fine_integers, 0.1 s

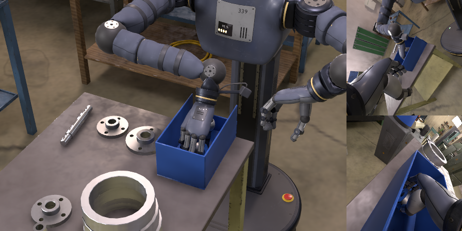R 493 65 31, 0 0 -100, 100 4 0, 45, tips 14 16 124, 23 75 126, 3 77 126, -13 73 122, -27 70 109. L 529 290 213, 32 -10 -94, 30 95 0, 47, tips 15 -16 124, 21 -78 125, 4 -78 125, -12 -78 122, -28 -80 110. Camera 1562 545 1075, -70 -37 -62, -45 89 -2
49323,6541,3072,-21740,-22650,12,4495,1357,1614,12402,2341,7501,12560,337,7718,12589,-1315,7258,12209,-2730,7046,10911,52892,29033,21293,4227,27662,-736,4693,1509,-1572,12420,2100,-7774,12534,400,-7757,12500,-1223,-7774,12186,-2760,-8042,10961

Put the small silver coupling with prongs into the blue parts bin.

49309,6539,3096,-21741,-22652,18,6293,1412,519,12403,2237,8593,12554,337,8782,12538,-1265,8462,12208,-2730,8606,10911,52886,29036,21296,4228,27661,-733,4662,1563,-1551,12404,2098,-7779,12531,416,-7724,12498,-1221,-7791,12188,-2744,-7971,10962
